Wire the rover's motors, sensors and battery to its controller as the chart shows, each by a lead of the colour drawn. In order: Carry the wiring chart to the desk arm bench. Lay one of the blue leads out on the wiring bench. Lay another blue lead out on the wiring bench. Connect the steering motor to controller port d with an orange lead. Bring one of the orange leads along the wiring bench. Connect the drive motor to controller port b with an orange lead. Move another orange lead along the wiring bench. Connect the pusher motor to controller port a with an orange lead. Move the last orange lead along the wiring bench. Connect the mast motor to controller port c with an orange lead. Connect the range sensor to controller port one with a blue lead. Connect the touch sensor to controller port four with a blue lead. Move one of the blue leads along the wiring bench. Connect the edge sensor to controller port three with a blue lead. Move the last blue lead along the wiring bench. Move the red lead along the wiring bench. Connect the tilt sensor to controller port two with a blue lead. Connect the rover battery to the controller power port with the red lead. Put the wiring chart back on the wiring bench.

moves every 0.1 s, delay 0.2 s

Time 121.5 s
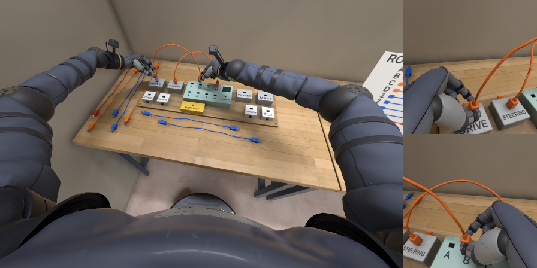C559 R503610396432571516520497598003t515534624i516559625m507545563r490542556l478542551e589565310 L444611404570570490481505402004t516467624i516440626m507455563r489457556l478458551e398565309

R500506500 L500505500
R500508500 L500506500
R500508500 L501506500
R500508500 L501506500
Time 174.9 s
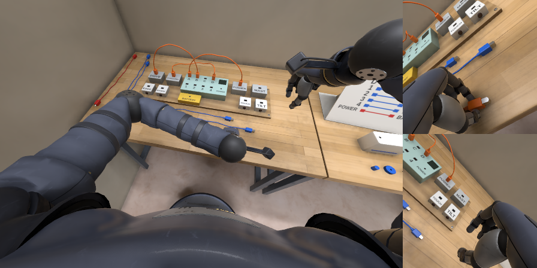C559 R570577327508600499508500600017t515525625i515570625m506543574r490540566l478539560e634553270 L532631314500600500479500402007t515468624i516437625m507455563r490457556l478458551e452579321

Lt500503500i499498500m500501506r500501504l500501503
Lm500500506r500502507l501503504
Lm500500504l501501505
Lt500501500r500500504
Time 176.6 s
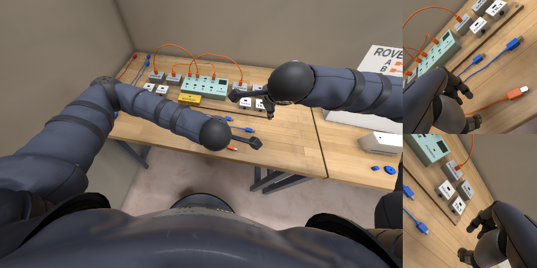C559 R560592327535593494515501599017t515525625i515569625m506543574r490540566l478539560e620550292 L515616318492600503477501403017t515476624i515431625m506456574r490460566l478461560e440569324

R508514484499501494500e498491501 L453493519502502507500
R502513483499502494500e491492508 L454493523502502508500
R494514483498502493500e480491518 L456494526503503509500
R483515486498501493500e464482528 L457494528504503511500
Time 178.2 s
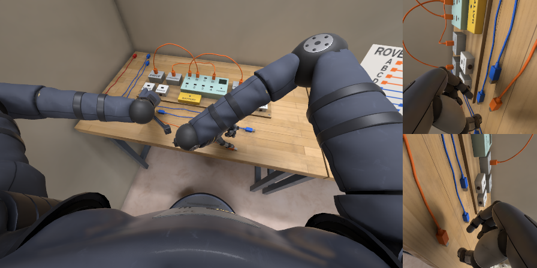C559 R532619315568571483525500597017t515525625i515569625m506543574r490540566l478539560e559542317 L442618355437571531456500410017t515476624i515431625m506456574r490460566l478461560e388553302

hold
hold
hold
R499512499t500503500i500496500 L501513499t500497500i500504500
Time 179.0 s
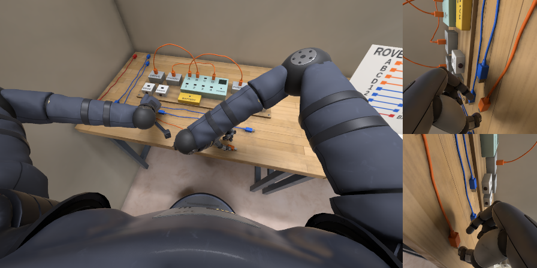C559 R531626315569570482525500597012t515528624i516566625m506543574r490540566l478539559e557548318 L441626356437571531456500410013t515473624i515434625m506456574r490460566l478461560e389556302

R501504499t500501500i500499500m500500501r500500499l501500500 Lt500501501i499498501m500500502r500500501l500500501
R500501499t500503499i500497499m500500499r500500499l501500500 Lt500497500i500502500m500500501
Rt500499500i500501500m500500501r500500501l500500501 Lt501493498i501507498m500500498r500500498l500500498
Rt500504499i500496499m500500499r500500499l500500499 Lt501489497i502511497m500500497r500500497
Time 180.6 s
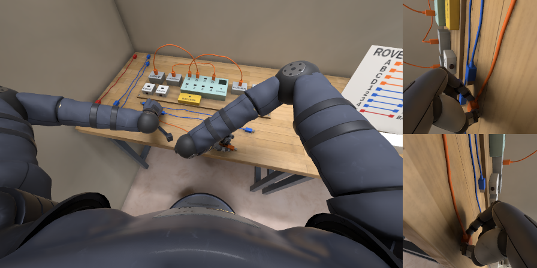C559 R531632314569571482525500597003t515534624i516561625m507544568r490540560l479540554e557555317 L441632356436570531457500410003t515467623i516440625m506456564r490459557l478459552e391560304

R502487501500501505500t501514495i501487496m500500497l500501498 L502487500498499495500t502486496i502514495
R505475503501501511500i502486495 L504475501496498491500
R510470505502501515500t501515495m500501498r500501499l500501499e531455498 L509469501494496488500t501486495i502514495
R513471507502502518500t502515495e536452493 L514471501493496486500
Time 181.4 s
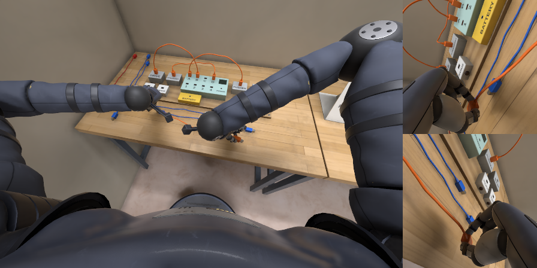C559 R536617318542589484527505596003t515535624i516561625m507545563r490542557l478542551e577536315 L449617356455588516463499407003t515466623i516440624m506455563r490457556l478458551e387552300

R519488512502502519500 L521488502492496484500
R520489513502502519500e560509464 L521489502492496484500
R521491512502502519500e556513460 L523490502492495485500
R522493512502502519500e549511457 L524491502492495485500
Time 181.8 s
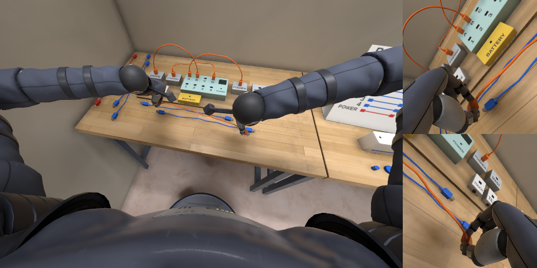C559 R543611323514598486528510595003t515535624i516561625m507545563r490542556l478542551e602533304 L459611356477597503469495405003t515466623i516440625m506455563r490457556l478458551e387549301

R522494513502502519500 L524492502493496484500
R521494513502502519500 L523494502493496484500
R521495514502502519500 L523495503492495484500
R522496515503502519500 L524495505492495484500
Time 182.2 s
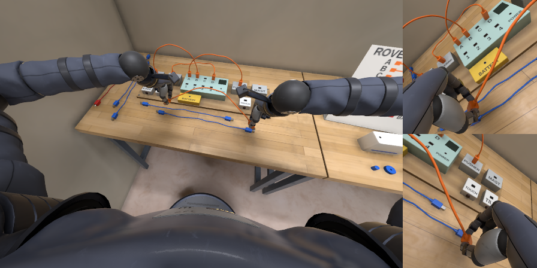C559 R551608329485598488527515595003t515535624i516561625m507545563r490542556l478542551e624538286 L470608357501600490474491404003t515466623i516440625m506455563r490457556l478458551e389549303

R522496518503502519500 L526495507492496484500
R522497519502502519500 L526496508493496484500
R523498523503502519500 L526497512493495484500
R523498527503502519500 L527498516493495484500e514506511
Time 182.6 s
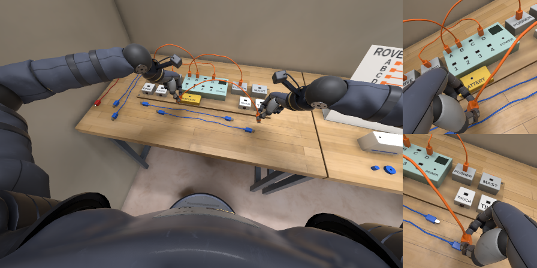C559 R560606337455589493524520595003t515535624i516561625m507545563r490542556l478542551e636545264 L483605359528594478478484404003t515466623i516440625m506455563r490457556l478458551e393553307

R523499534503502519500 L529499525494496485500e519508514
R523502542504501517500 L529501534495497486500
R520505548505501511500 L525505542498497490500
R514506551504501505500e488506531 L520507549501498494500
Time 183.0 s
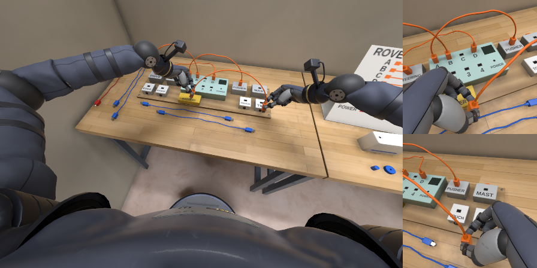C559 R570605352432573498521522595003t515535624i516561625m507545563r490542556l478542551e638549262 L497604370549582472479480404003t515466623i516440625m506455563r490457556l478458551e402558313

R509507551505500501500e484506535 L516507552504499497500
R507508550506500499500 L513507552506500499500
R506508545507501498500 L511507548508500499500
R506507540509500498500t503515495i502485495r500501500 L510507542510499498500e534507510
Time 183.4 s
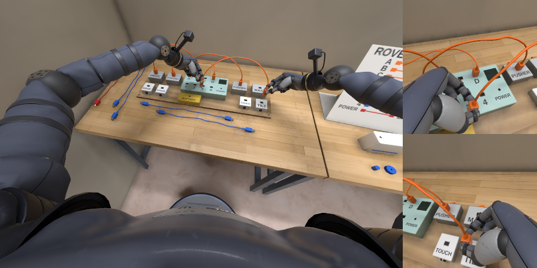C559 R575607375429570504520515597003t515535624i516561625m507545563r490542556l478542551e631552275 L505606391555580475479484403003t515466623i516440625m506455563r490457556l478458551e418562320

R505506533510500498500 L507506534510499498500
R503505525509500498500 L504504526510500499500
R501503513 L502503514507500500500
R499501504502500499500
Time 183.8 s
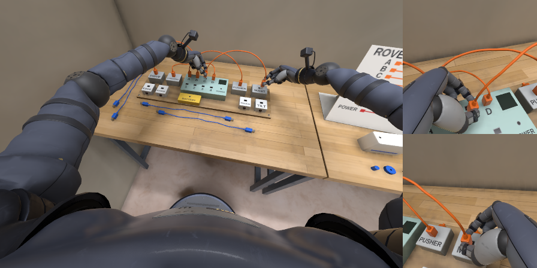C559 R578610389431571512521503598003t515535624i516560625m507545563r490543556l478542551e626558283 L508610406557581484479496402003t515466623i516440625m506455563r490457556l478458551e429565323

hold
hold
L500500501
hold
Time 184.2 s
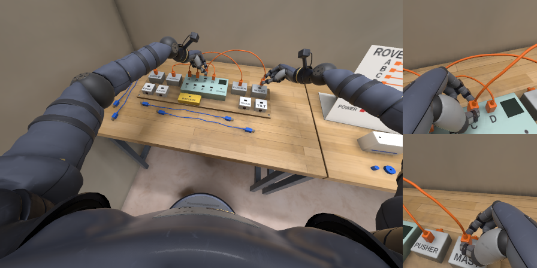C559 R578611391431571514520500598003t515535624i516560625m507545563r490543556l478542551e625560285 L508610408557581488480500402003t515466623i516440625m506455563r490457555l478458551e431567324

hold
hold
hold
hold
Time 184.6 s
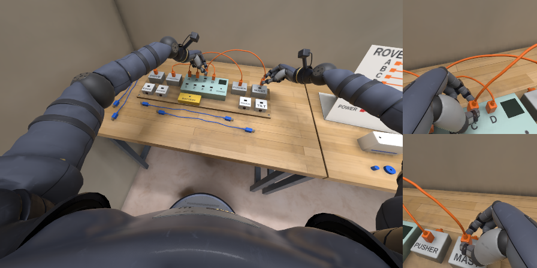C559 R578611391431571514520500598003t515535624i516560625m507545563r490543556l478542551e625560284 L508610409557581488480500402003t515466623i516440625m506455563r490457555l478458551e432567324

hold
R500502499505502500500 L500502499500498498500
R500504498510503499500 L501503499500497496500
R500505498507502499500 L501504499
R499504500502501500500 L501505499
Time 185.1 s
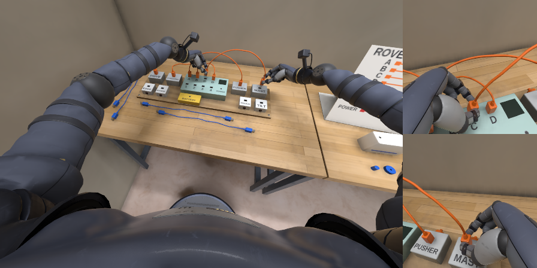C559 R578611391432571517522497598003t516535624i516560625m507545563r490543556l478542551e625561284 L509610408558581489481501402003t515466623i516440625m506455563r490457556l478458551e431567323

R500505501 L500507499
R500506500 L500509499
R500506500 L500509499
R500506500 L501509499
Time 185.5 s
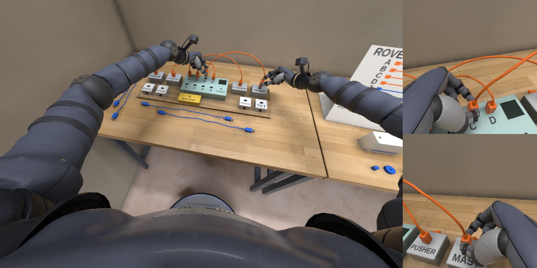C559 R578613391433570523524491597003t516535624i516560625m507545563r490543556l478542551e626562282 L509611408560580490482501402003t515466623i516440625m506455563r490457556l478458551e430568323

hold
R499504500 L500507499
hold
L500506500
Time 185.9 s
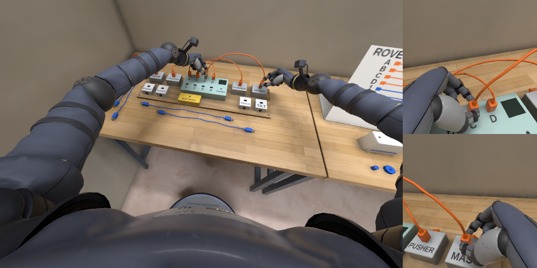C559 R578614391432570523524491597003t517535624i516560625m507545563r490543556l478542551e626563283 L509613409560580491482502402003t515466623i516440625m506455563r490457556l478458551e431569323

hold
hold
hold
hold
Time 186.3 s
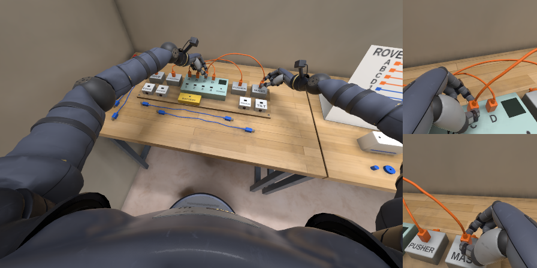C559 R578615391432570523524491597003t517535624i516560625m507545563r490543556l478542551e626563283 L509613409559580491482502402003t515466623i516440624m506455563r490457556l478458551e431569323

Rt500514495 L500505499500499505500
L500505499501499510500t501488497i502512496
L500504500501500512500t501489497
L500503500501500513500t501490497i502511497
L500503500502500514500
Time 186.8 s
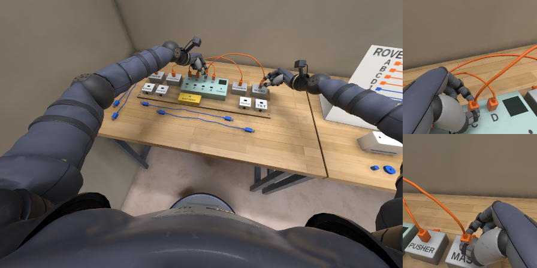C559 R578614391432570523524491597003t516535624i516560625m507545563r490543556l478542551e626563283 L509613409552585492483502402003t516466623i516440625m506455563r490457556l478458551e432565324

L499503500502500513500t500490497i501510497
L499503501501499508500
hold
hold
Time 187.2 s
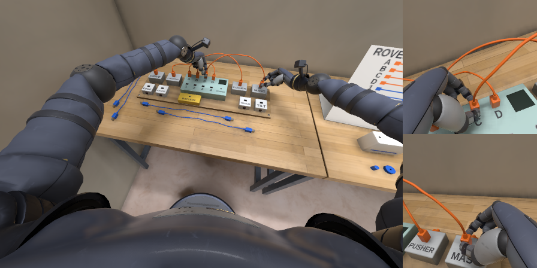C559 R578615391432570523524491597003t516535624i516560625m507545563r490543556l478542551e626563282 L508613409537593495482502402003t516466624i516440625m506455563r490457556l478458551e435561325

hold
R499507500 L499507500
R499511499t501523491i504476490 L499511499t501482494i503518493m500500501r500500501
R499513499t503531486i506469484 L498513499t503471487i506529486
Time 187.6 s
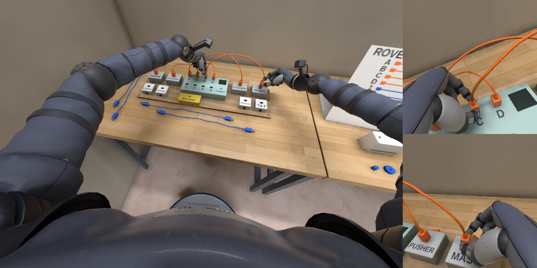C559 R578615391432570523524491597003t516535624i516560625m507545563r490543556l478542551e626563282 L508613409535594496483502401003t516466624i516440625m506455563r490457556l478458551e435561325

R499514499t503532485i506468483 L499514500t503467484i506532483e502503500
R499517499 L499517500e502503500
R499519500i506468483 L499519500i506532483r500500499
R499519500 L499519500i506533483m500499499
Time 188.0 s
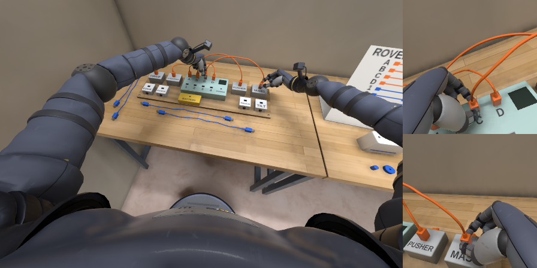C558 R578616392432569524524490596002t517536624i516560625m507545563r490543556l478542551e626565283 L508615409535594496483503401002t516465623i516441625m506456563r490457557l478458551e436562326

Rt502532484i506469484
hold
hold
R499507500499500500500 L500507500499500500500
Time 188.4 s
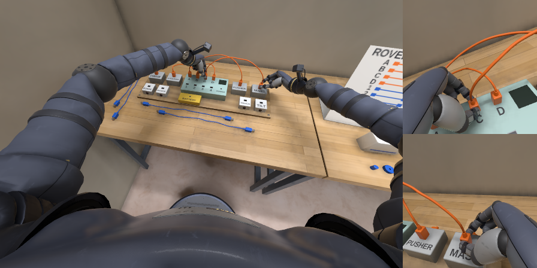C558 R578617392432569525524489596001t518536623i516560625m507545563r490543556l478542551e625567283 L508616410535594497483503402002t516464623i516440625m506455563r490457556l478458551e436562326

R500500500500500500500t501523491i504478491 L500500500t502472487i506530485
R500499501t500508498i501492498 L500500500t501480492i504523490m500501503r500501502l501501501
Rt500499500i499501500 L500500499500500500500t500495498i501507497r500501504l501501503
Rt500499499i497502499 L500500499t499507501i499495500m500502508r500503507l501502507
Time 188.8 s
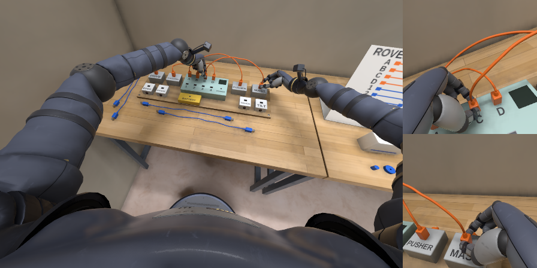C559 R578617391432569525524489596002t517536624i518560625m507545563r490543556l478542551e626566281 L507615409535594497483503402002t516464623i516440625m507455562r490457556l478458551e434561325

Rt501498499i499503499 Lt498509501i496494500m500500507r500502508
Rt500498500i499503500 Lt499509501i498494500m500500504r500501507l500501504
Rt500498500 Lt499504500i498497500m500500502r500499506
Rt500497500i500500501m500500501r500500501l500500501 Lt500501500m500500502l500500501
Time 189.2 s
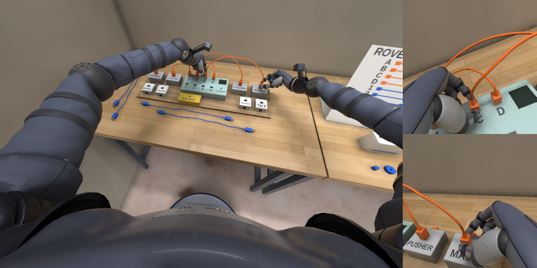C559 R578617391432569525524489596006t517533623i516563624m507545563r490543556l478542551e626566282 L507615408535594497483503402008t515470624i516436625m507457570r490460562l479460557e434561325

Rt499496500i500500501m500499505r500499502 Lt500499500i500501500r499499504
Rt498497501i499501500m500498507r500498506l501498505 Lm500500502
R500501500t498498501m500499507r500499504l500499503 Lr499499502
Rl501497504 Lr500499501
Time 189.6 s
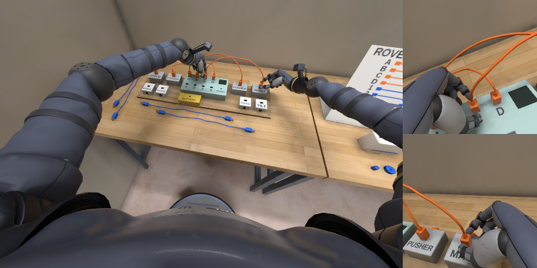C559 R578617391432569525524489596010t517530624i516565625m507544565r490542557l478542552e626566282 L507615408535594497483503402014t515474624i515433625m507456572r490460567l479460559e434561325

Rm499501504r500500502l501498503
Rm499500502l501499503
Rm500500502r500500502 Lr500499501
Rr500500502e500508496 Lr500499500
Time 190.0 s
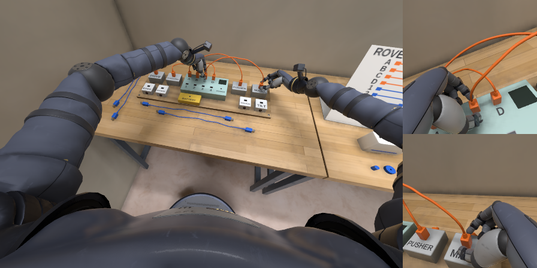C559 R578617391432569525524489596013t515527625i515566625m506543572r490541562l479538557e626566282 L507615408535594497483503401013t515473624i515433625m507457574r490460567l479460559e434561325

Rm500501501r500500502l500501501e499516495
Re498518495
Rr500499501e497518495
Rr500499501e496519496
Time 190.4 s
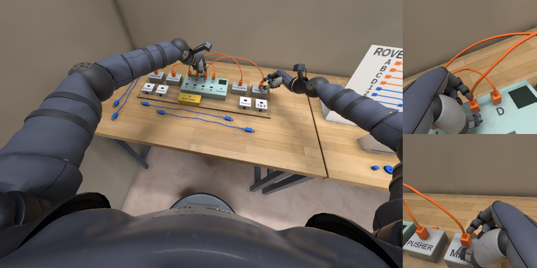C559 R578617391432569525524489596013t515527625i515566625m506543574r490541565l479539559e626569281 L507615408535594497483503401013t515473624i515433625m507457574r490460566l479460559e434561325

Re496518496
Re495518496
Re493520496
Re492520496
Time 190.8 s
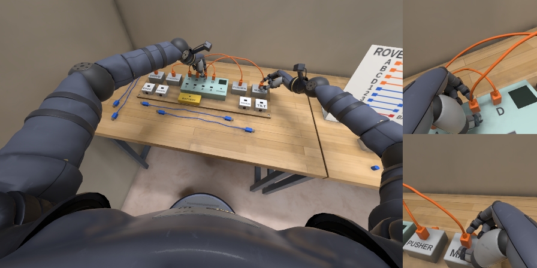C559 R578617391432569525524489596013t515527625i515566625m506544574r490540566l479539559e624577279 L507615408535594497483503402013t515473624i515433625m507457574r490459566l479460559e434561325

Re491520497
R499500501t499499500i500501500e489521497 Lt500502500i500498500
R507497497505500499500t499497500i500503500e496517491 L497498501499500498500t500503500i500497500r500501500
R518491492512500498500t500497500e507509480 L493493502499500496500
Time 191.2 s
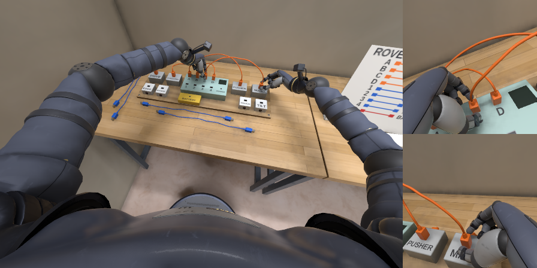C559 R578617391432569525524489596013t515527625i515567625m506544574r490540566l479539559e621586277 L507615408535594497483503402013t515473624i515433625m507457574r490459566l479460559e434561325

R519489481515501496500e516503469 L487491501499500493500
R509491469513501494500 L482492497498500490500
R497494460507501491500 L482495491498500491500r500499500l500501501
R490494455501501489500 L488497486
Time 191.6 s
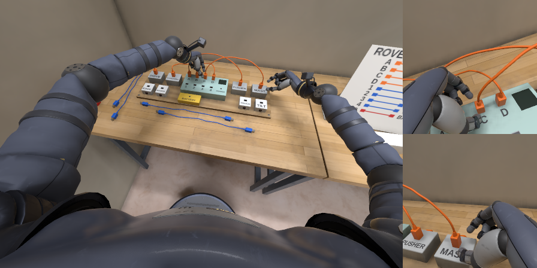C559 R584614385436567537524472593017t515525625i515569625m506544574r490540566l479539559e622590268 L504612408542591496484503401017t515476624i515431625m507456574r490460566l479460559e430561324

R487495453496502488500 L493497479500500501500
R486495452493503486500 L494497469500500505500
R485495453492503484500 L493496460501500508500e471484490
R482495459491504483500 L492496454502501510500e473482490
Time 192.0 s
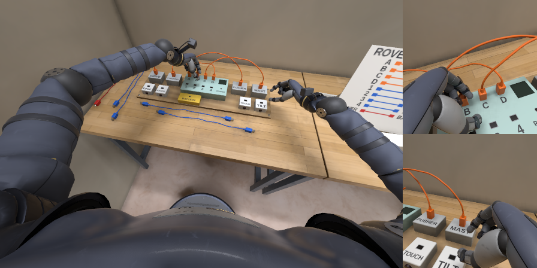C559 R581611366449577538521468592017t515524625i515569625m506544574r490540566l479539559e631586252 L499611401545589495484503401017t515476624i515431625m507456574r490460566l479461560e420562321

R480496468491504483500 L491496452501501512500
R478497478491504483500 L490496453501500513500
R477499485490504483500 L488497457502500514500
R475499490490504483500 L484497464502501514500
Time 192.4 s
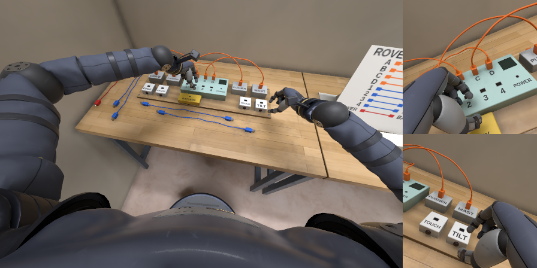C559 R574610350473591531520474594017t515524625i515569625m506544574r490540566l479539559e633585248 L495609381531595498483503402017t515476624i515431625m507456574r490460566l479461560e408555317

R473499494490504483500 L480498472501501515500
R472499499490504483500e467512554 L477498480502501516500e494486497
R472499502490504483500e464505555 L475499487502500516500e496486497
R471499505491504482500e459502554 L473499493502500517500
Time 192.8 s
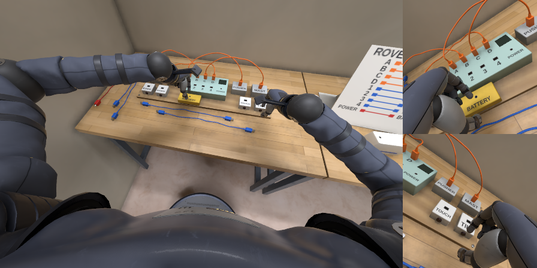C559 R564609345498598519521482596017t515524625i515569625m506544574r490540566l479539559e624592264 L487608367510599501482503402017t515476624i515431625m507456574r490460566l479461560e402551313

R472500506491504483500e457499548 L471499497502501517500
R475501506492503486500e464494539 L472500500502501515500
R478501505494502488500e477475537 L475500503502500513500
R478502505494502488500e487448542 L475501504502500513500
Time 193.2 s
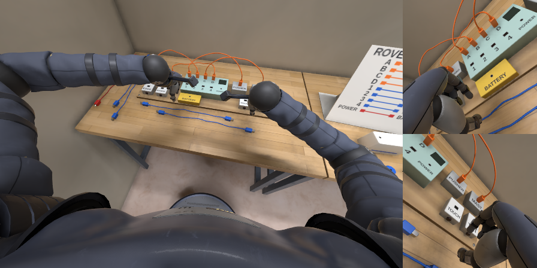C559 R553609347523597505523489597017t515524625i515569625m506544574r490540566l479539559e607594286 L474608364486599505481502402017t515476624i515431625m507456574r490460566l479461560e400546312

R479503506493503487500e482430545 L469501508502500516500
R479505507492504486500e470435540 L462504510503500519500
R477507507492504486500e458451532 L460508511503500519500
R476510506493503485500e451465525 L461511510503500519500
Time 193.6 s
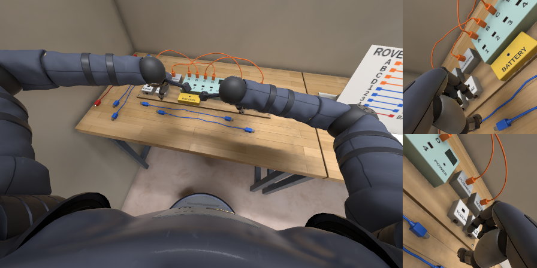C559 R545610349542591495525494597017t515524625i515569625m506544574r490540566l479539559e598574304 L460608367464593508480501402017t515476624i515431625m507456574r490460566l479461560e398544311

R477514506493503485500e449479518 L463516510503501519500
R479517506493503487500e450490512 L467521509503501517500
R482518505494503489500e457495507 L475524507503500514500
R487516503496502492500e466498504 L483523504502500510500
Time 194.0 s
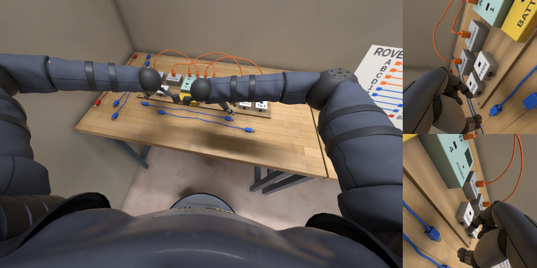C559 R536615351560578483530498595017t515524625i515569625m506544574r490540566l479539559e578558315 L442614372440579513479500402017t515476624i515431625m507456574r490460566l479461560e398544310

R494509502e485500501 L492513502
Re498498500
R501500499
hold
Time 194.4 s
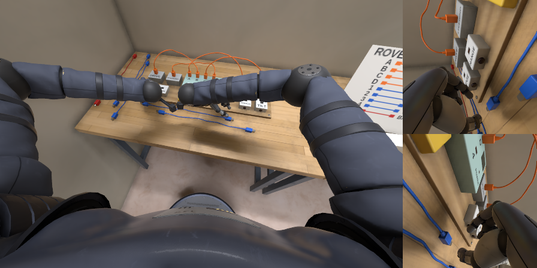C559 R532620352567571477532500595017t515524625i515569625m506544574r490540566l479539559e563557317 L436621373431571514479500402017t515476624i515431625m507456574r490460566l479461560e399548311

hold
R501513499t500503500i500499500e497500500 L498512500500500501500t501499500i500501500
R502525498500499500500e493504500 L497524499500501501500l500500499
R501527499t501508498i501494499m500500499r500500499l500500499 L499527499t501494499i501506499m500500499r500500498l500499498
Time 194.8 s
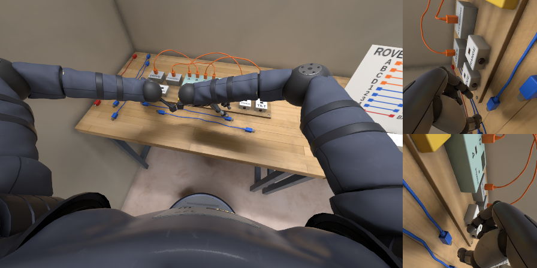C559 R532621352567571477532500595017t515524625i515569625m506544574r490540566l479539559e563556317 L436621373431571515479500402017t515476624i515431625m507456574r490460566l479461560e399548311

R498522500t500502500i500499500m500499500r500501500l501500500 L501522500t499500500i499500500m500500501r500500499l501500500
R498513500t500504499i500496499m500500499r500500499 L501513500501500500500t500497499i500503499m499500500l501500500
R499503500500500500500t499498501i499500501m500500501r500500501l500500501 L501504499t499500501i499501501m499500501r500500501l500500501
R500500500t500501500i500498500 Lt500498500i500502500
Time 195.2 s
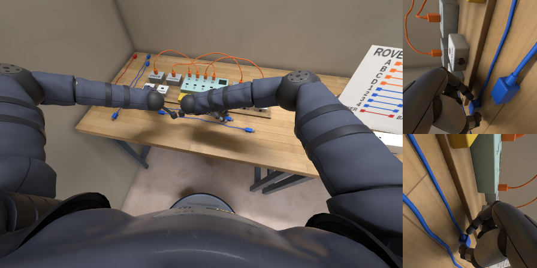C559 R531632352567571478531500595010t516530624i516566625m506543574r490540566l479539559e561560317 L435631373431571515478500402013t515473624i515433625m507457574r490460565l479461559e401553312

Rt501506499i501494499m500500498r500500498l500500498 Lt501494499i501506499m500500497r500500498l500500498
Rt501511497i502490497m500500497r500500497 Lt501495499i501505499r500500497
Rt500503501i500498501m500500501r500500501l500500501 Lm500500497r500500497l501500497
Rt500498501i499502501r500500502l500500502 Lm500500497r500500497l501500497
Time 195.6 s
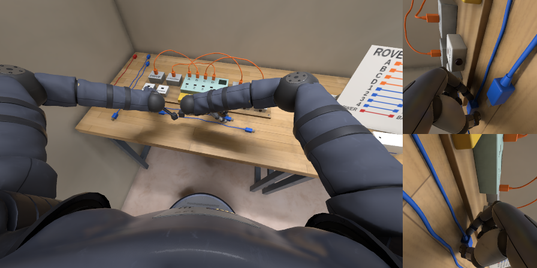C559 R531632352567571478531500595005t515533624i516562624m506543572r490540565l479539558e560561317 L436632373431571515478500402007t515469623i516437625m506457572r490460565l479461558e401554312

Rt500503499i500497499m500500501r500501500l501500500 Li500502500m500500497r500500497
Rt501508497i501492497m500500497r500500497l501500497 Lt500499500r500499498l500499498
Rt501512497i502489497r500500497 Lt500498500i500502499m500500498r500499498
Rm500500497r500500497l501500497 Lt500497500i500503499
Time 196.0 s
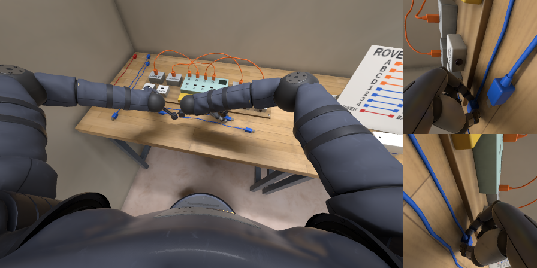C559 R531632352567571478531500595004t515533624i516561625m506543573r490541565l479539559e560561317 L436632373431571516478500402006t515468623i516439625m506456568r490460561l479461555e401554312

Rm500500497r500500497
Ri501490497m500500497r500500497l500500498 Li500502500
Rm500500497r500500497l500500498
R500498500t501512496i501488496m500500497l500500498 L500498500t500496499i500504499
